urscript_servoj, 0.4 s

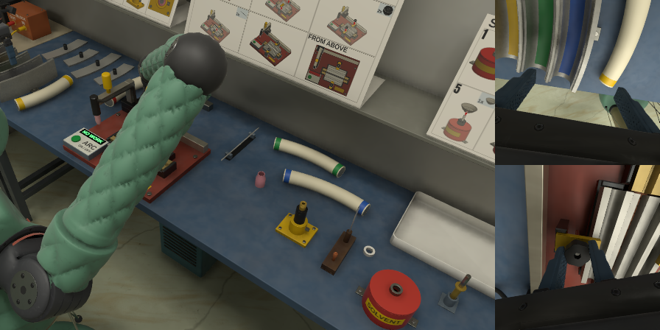R joints 142 12 -134 110 -42 55 127, 649 45 101, 0 1 -100, -90 -43 0, 31. L joints -54 86 81 114 99 -116 23, 507 652 167, 0 0 -100, 0 -100 0, 110. Torso joints 472. Camera -112 -808 992, 62 40 -68, 60 -79 8
servoj([2.4834, 0.2098, -2.3378, 1.9277, -0.7334, 0.9679, 2.2087]) # right
rq_move(184) # right
servoj([-0.9405, 1.5036, 1.4198, 1.9905, 1.7349, -2.0194, 0.3927]) # left
rq_move(0) # left
set_torso([0.472])

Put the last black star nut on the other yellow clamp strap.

servoj([2.5865, 0.0960, -2.4729, 1.9318, -0.5351, 0.8648, 2.7442]) # right
rq_move(149) # right
servoj([-0.9401, 1.5054, 1.4203, 1.9904, 1.7359, -2.0203, 0.3943]) # left
